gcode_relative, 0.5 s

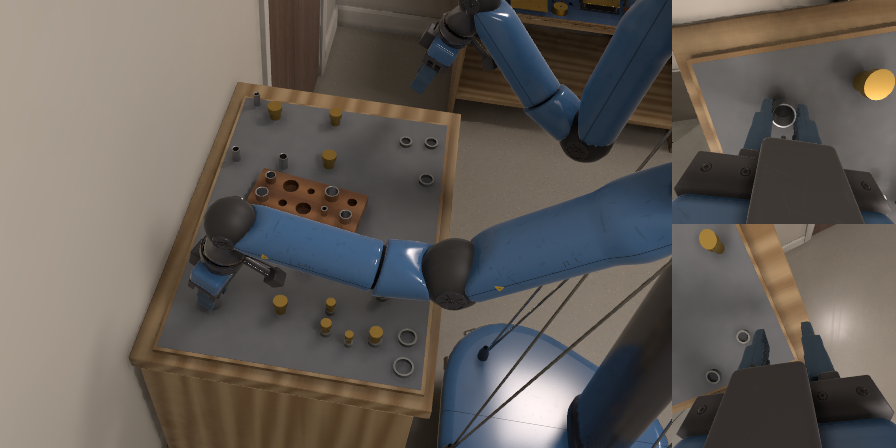R 411 -353 114, 33 -8 -94, -23 -97 0, 40. L 705 170 42, 23 -8 -97, -33 -94 0, 27. Base. Camera 435 811 1070, 7 -62 -78, -99 -16 4

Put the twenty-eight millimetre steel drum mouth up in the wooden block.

T2 G91 G1 X-13.4 Y-25.8 Z46.4 A-0.2 B-0.5 C0.5 S17.1
